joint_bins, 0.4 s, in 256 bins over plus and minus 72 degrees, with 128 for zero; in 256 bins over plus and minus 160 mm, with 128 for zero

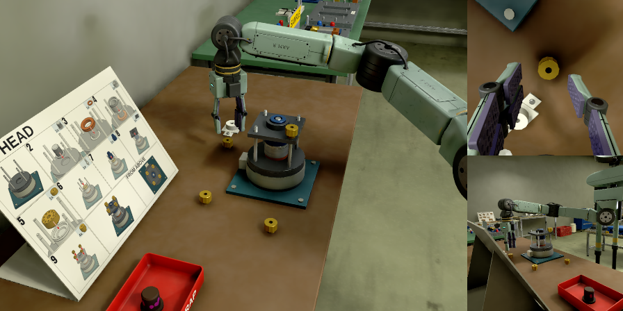R joints 58 97 -84 69 -85 98 60, 800 -249 71, 0 0 -100, 75 66 0, 49. Torso joints 617. Base. Camera 451 714 643, 28 -79 -55, -95 -32 -1

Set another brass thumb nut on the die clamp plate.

128 127 127 128 127 127 124 104 128 128 128 128
